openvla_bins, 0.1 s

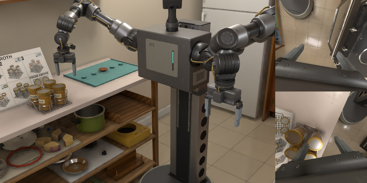R -402 -101 1863, 3 92 39, 98 5 -20, 87. L 308 96 1204, 4 92 39, 70 26 -66, 110. Base. Camera 801, -4 -92 -39

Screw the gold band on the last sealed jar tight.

131 126 129 128 108 120 210 128 128 128 128 128 128 255 128 128 128
